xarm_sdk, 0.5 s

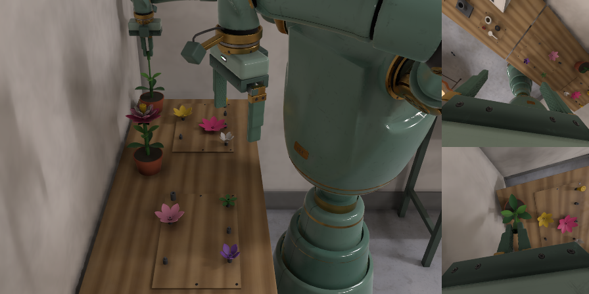R 312 -743 236, -3 -5 -100, -90 43 1, 11. L 436 180 487, 0 0 -100, 0 -100 0, 110. Base. Camera 736 739 858, -36 -74 -56, -90 43 1
right.set_servo_cartesian([311.8, -743.2, 236.4, 179.5, -3.2, -115.8])
right.set_gripper_position(84)
left.set_servo_cartesian([436.1, 180.1, 487.5, 180.0, -0.2, 0.1])
left.set_gripper_position(850)
base.move(0.0, 0.0, 0.0)

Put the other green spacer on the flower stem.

right.set_servo_cartesian([313.3, -742.8, 222.9, 179.6, -3.2, -115.7])
right.set_gripper_position(58)
left.set_servo_cartesian([436.3, 180.1, 487.4, 180.0, -0.2, 0.1])
